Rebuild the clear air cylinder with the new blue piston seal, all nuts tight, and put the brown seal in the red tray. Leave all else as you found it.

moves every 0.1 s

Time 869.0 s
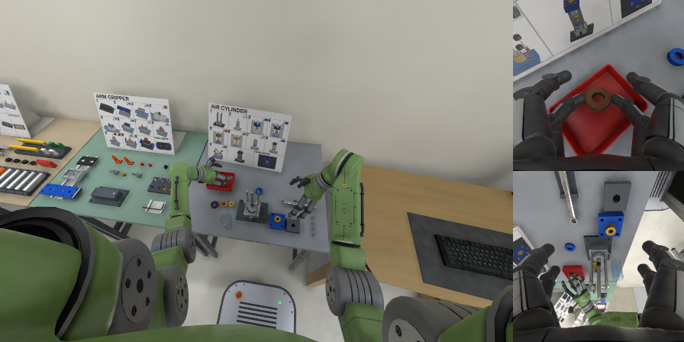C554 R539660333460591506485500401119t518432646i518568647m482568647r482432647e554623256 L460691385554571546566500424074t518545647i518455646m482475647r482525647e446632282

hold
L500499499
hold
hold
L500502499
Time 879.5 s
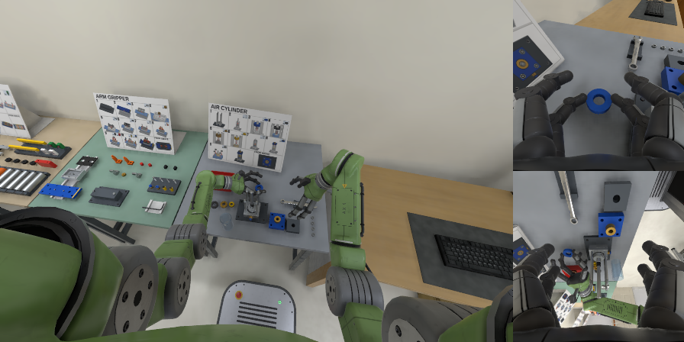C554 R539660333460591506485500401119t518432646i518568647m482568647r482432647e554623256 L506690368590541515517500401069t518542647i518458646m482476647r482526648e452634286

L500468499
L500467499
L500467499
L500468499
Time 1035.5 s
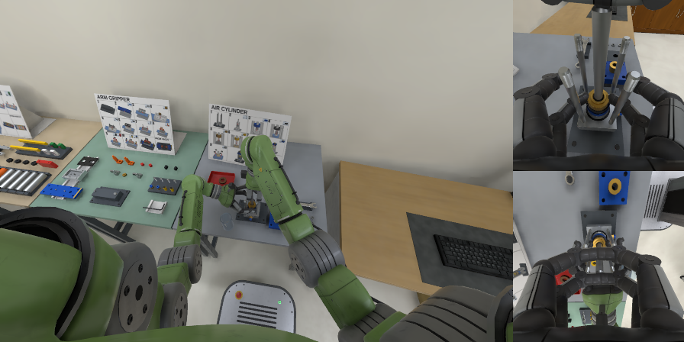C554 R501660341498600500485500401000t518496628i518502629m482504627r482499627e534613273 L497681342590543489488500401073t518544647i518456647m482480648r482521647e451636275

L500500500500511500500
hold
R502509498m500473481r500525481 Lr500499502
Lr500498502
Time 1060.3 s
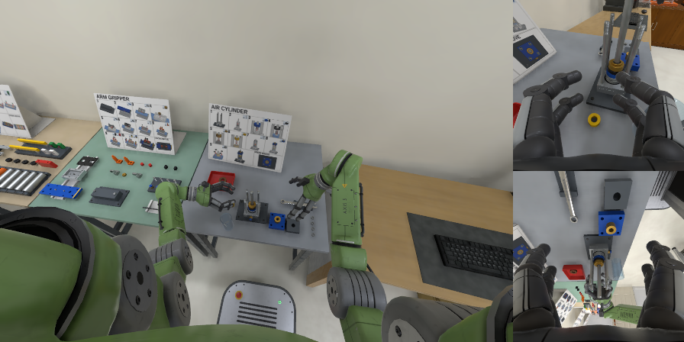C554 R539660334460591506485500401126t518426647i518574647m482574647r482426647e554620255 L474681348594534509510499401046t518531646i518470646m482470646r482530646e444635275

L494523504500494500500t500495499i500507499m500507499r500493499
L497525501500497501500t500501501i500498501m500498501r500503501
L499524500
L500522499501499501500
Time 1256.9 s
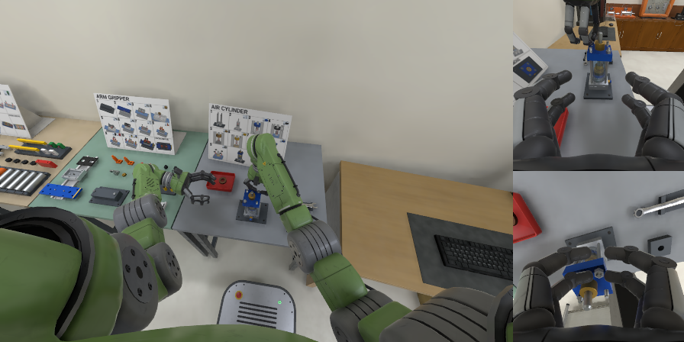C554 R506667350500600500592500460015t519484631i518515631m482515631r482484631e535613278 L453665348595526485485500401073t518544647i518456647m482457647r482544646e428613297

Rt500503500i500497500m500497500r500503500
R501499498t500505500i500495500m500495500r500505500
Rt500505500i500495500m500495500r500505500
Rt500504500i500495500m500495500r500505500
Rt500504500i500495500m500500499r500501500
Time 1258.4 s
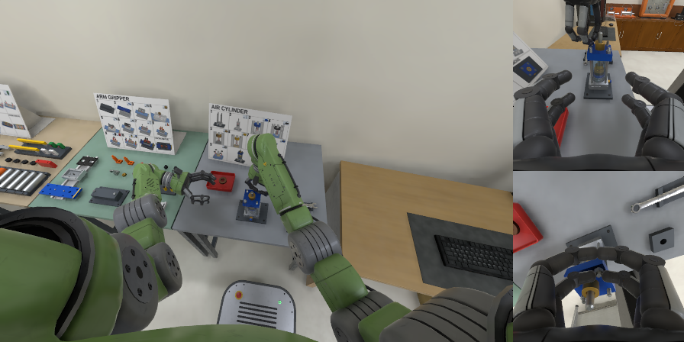C554 R507667349500600500583500444000t519493630i518505629m482512631r482488631e535614278 L454665348595526485485500401073t518544647i518456647m482457647r482544646e428613297

R507500493501547500500t500505497m500489494r500511494
R506500492500549500500i500492495r500512493
R504500492500549500500t500506497i500491495m500488494r500513493
R503500492500545499500t500506496i500490494m500487493r500514492
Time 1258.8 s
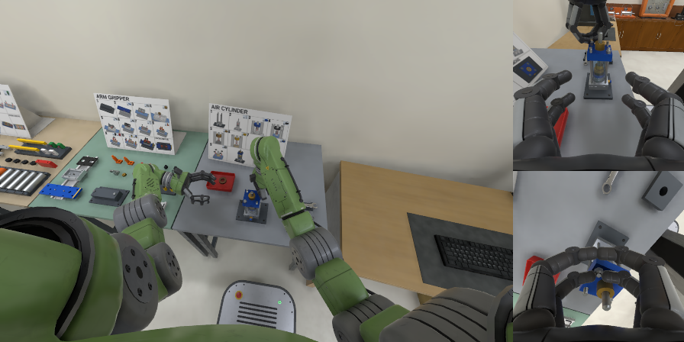C554 R508667347500600500528500404000t519494629i518505629m482512631r482488631e536618276 L453665348595526485485500401073t518544647i518456647m482457647r482544646e428613297

R502500494500529499500t500507496m500486492r500514492
R501500497i500489493r500515491
Rt499507495i500488492m500485491r500516490
Rt499508495m500484490r500517490
Rt500508495
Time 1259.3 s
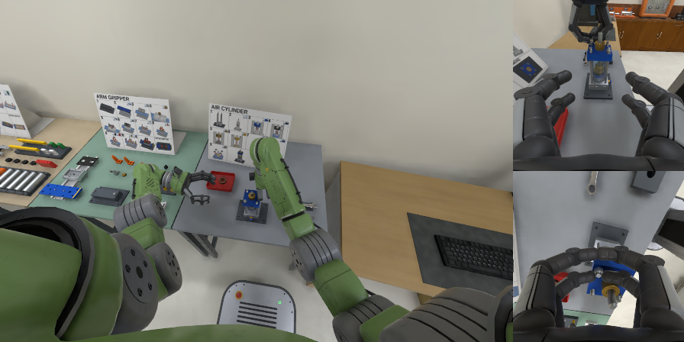C554 R508667346501600500511500401000t518494629i518504629m482512631r482488631e536619275 L453665348595526485485500401073t518544647i518456647m482457647r482544646e428613297

Rt500504497i500493495m500488493r500512493
Rt500496500i500503499m500497497r500504497
Rt500491501i500510501m500503499r500497499
Ri500511502m500504500r500496500
Rm500505501r500496500
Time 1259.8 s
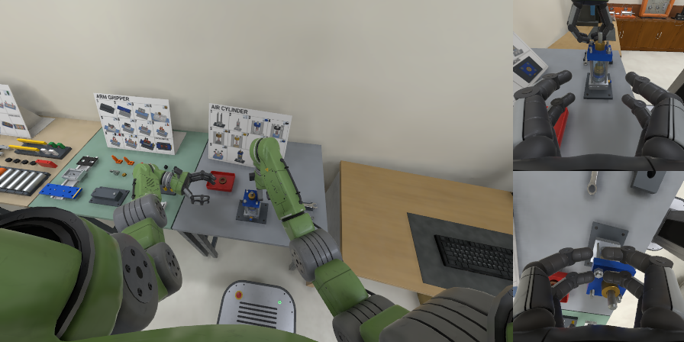C554 R508667346501600500511500401011t518486630i518513630m482514630r482486630e536619275 L453665348595526485485500401073t518544647i518456647m482457647r482544646e428613297

Ri500504501m500503501
Rm500501500r500499500
R501499499500497500500
R500499502500481500500
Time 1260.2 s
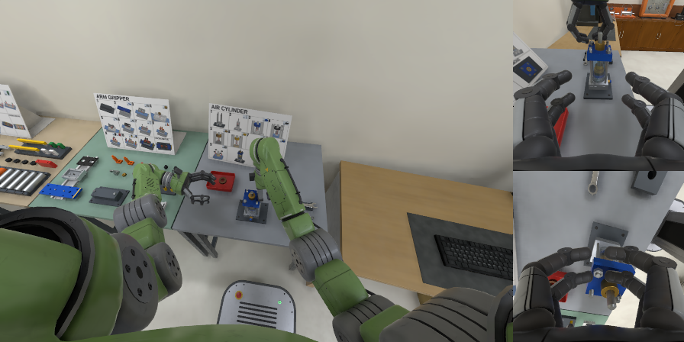C554 R508667346501600500515500401015t518485630i518515631m482516631r482484630e536619275 L453665348595526485485500401073t518544647i518456647m482457647r482544646e428613297

R499499505500463501500
R498499506500453501500
R497499505500451500500
R495499504500452500500
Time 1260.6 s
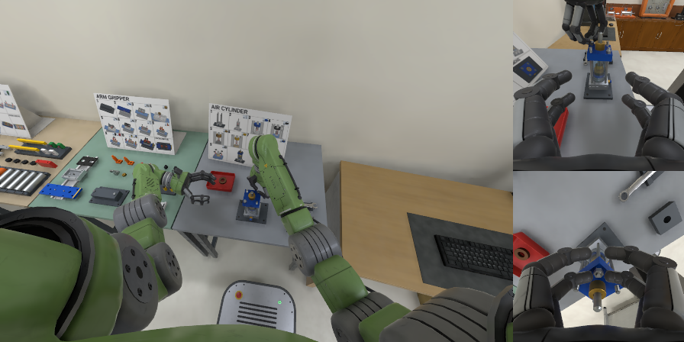C554 R507667348501600500573499431015t518485630i518515631m482516630r482484630e535616277 L453665348595526485485500401073t518544647i518456647m482457647r482544646e428613297

R495499502500455500500
R497499501501471500500
hold
R501499499500498501500
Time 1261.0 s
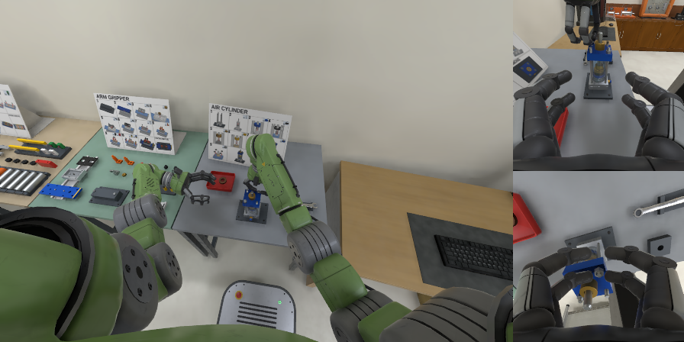C554 R506667349501600500592499460015t518485630i518515631m482516630r482484630e535614278 L453665348595526485485500401073t518544647i518456647m482457647r482544646e428613297

hold
hold
R501500498t500503500i500497500m500497500r500503500
Rt500505500i500495500m500495500r500505500
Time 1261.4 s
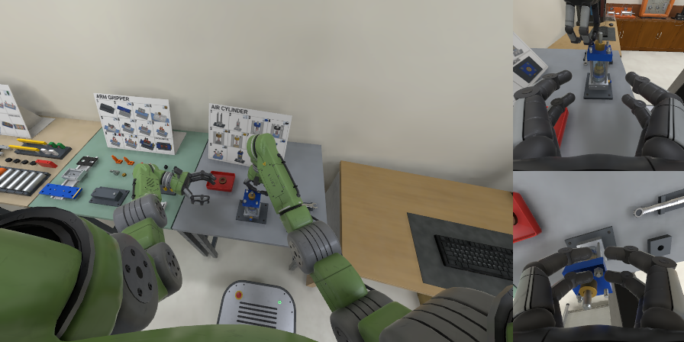C554 R506667349500600500592500460014t518485630i518515631m482515630r482484630e535614278 L453665348595526485485500401073t518544647i518456647m482457647r482544646e428613297

Ri500495500
R501499499t500504500i500495500m500495500r500505500
Rt500503500i500495500m500495500r500501500
Rt500503500i500495500m500500499r500499500
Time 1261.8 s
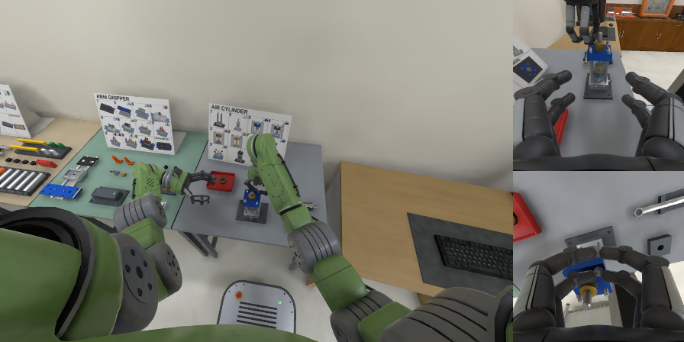C554 R506667349500600500592500460001t518491630i518508631m482511631r482488631e535614278 L453665348595526485485500401073t518544647i518456647m482457647r482544646e428613297

Rt500503500i500495500m500500499r500500499
Rt500504500
Rt500499500i500499499m500499500r500501499
Rt500502498i500495496m500494497r500506497
hold
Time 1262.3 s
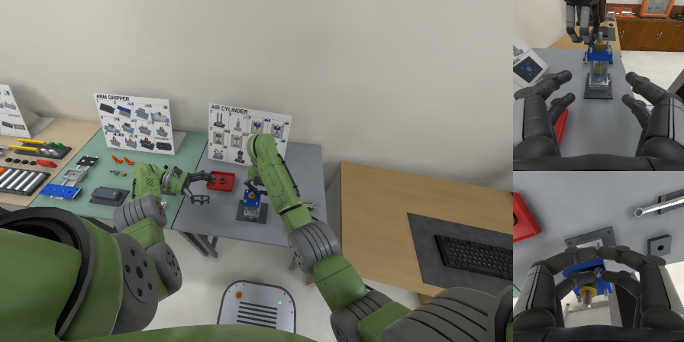C554 R506667349500600500592500460000t518493630i518505630m482511630r482488630e535614278 L453665348595526485485500401073t518544647i518456647m482457647r482544646e428613297

Rt500504498i500494496m500493497r500507497
R501499498500503500500t500504498i500493497m500492497r500508497
R503499497500520500500i500493496m500491496r500509496
R506500495500537500500t500504497i500492496m500490495
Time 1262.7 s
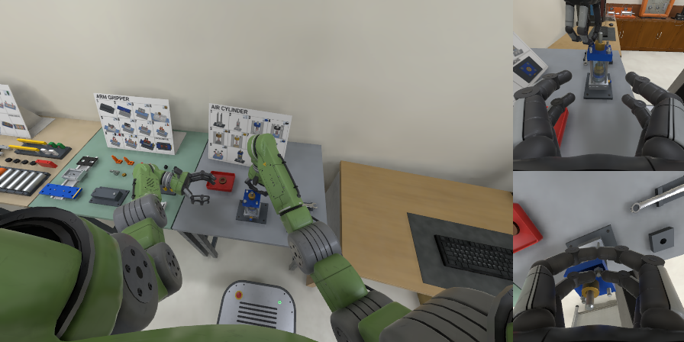C554 R506667349500600500583500444000t518493630i518505630m482512631r482488631e535614278 L453665348595526485485500401073t518544647i518456647m482457647r482544646e428613297

R506500494501546500500t500505497i500492495m500489494r500510494
R506500493500549500500i500491495m500488494r500511494
R505500492500549500500t500506496i500490494m500488493r500512493
R503500493500545499500i500489493m500487492r500513493
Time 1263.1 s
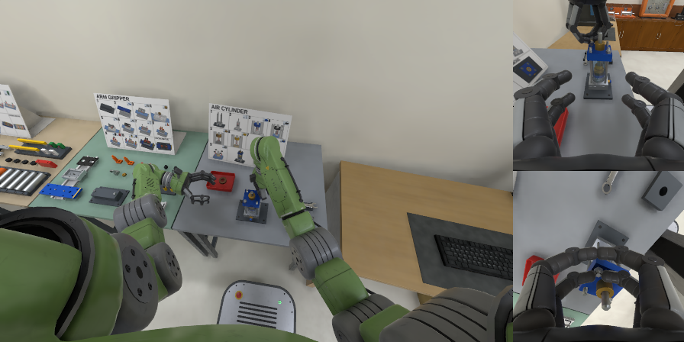C554 R508667347500600500528500404000t518493630i518504630m482511631r482488631e536618276 L453665348595526485485500401073t518544647i518456647m482457647r482544646e428613297

R502500495500529499500t500507496m500486492r500514492
R501500497500512500500t500507495i500488492m500485491
R501500499t500508495i500487492r500515491
Ri500487491m500484490r500516490
Rt500508494
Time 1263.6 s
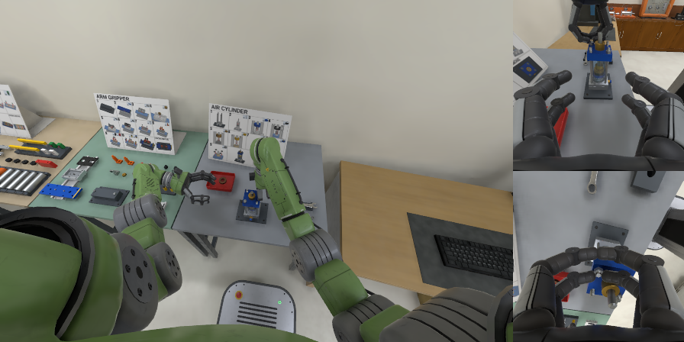C554 R508667346500600500511500401000t518494630i518504630m482511631r482488631e536619275 L453665348595526485485500401073t518544647i518456647m482457647r482544646e428613297

Rt500504496i500492494m500488493r500512493
Rt500497499i500503499m500497497r500503497
Rt500492501i500511501m500503499r500497499
Rt500492502m500504500r500496500
Rm500505500
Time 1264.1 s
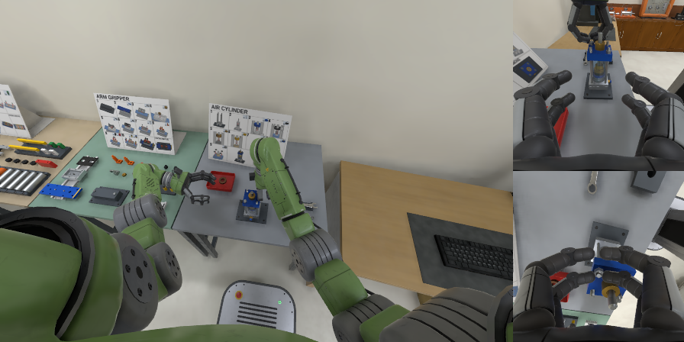C554 R508667346500600500511500401009t518487630i518512630m482513630r482486630e536619275 L453665348595526485485500401073t518544647i518456647m482457647r482544646e428613297

Ri500504501m500503501
Rm500501500
R501499499500497500500
R500499502500480500500
